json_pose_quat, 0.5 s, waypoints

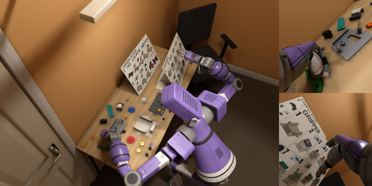R 479 -401 240, 57 -30 -77, 82 29 49, 96, tips 15 -12 123, 21 106 124, 4 106 125, -13 107 122. L 507 387 3, 0 0 -100, -100 -2 0, 16, tips 17 -25 107, 17 -67 107, 6 -44 69, -10 -40 61. Base. Camera -132 691 1495, 41 -40 -82, -72 -70 -2
{"right": {"position": [0.479, -0.401, 0.240], "rotation": [0.334, 0.593, 0.729, 0.066], "gripper": 0.096, "thumb": [0.015, -0.012, 0.123], "index": [0.021, 0.106, 0.124], "middle": [0.004, 0.106, 0.125], "ring": [-0.013, 0.107, 0.122]}, "left": {"position": [0.507, 0.387, 0.003], "rotation": [0.000, 0.713, -0.701, 0.001], "gripper": 0.016, "thumb": [0.017, -0.025, 0.107], "index": [0.017, -0.067, 0.107], "middle": [0.006, -0.044, 0.069], "ring": [-0.010, -0.040, 0.061]}, "base": [0.000, 0.000, 0.000]}

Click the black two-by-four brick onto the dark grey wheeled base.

{"left": {"position": [0.507, 0.387, 0.014], "gripper": 0.001, "thumb": [0.018, -0.037, 0.102], "index": [0.019, -0.055, 0.102], "middle": [0.006, -0.044, 0.063], "ring": [-0.010, -0.042, 0.057]}}
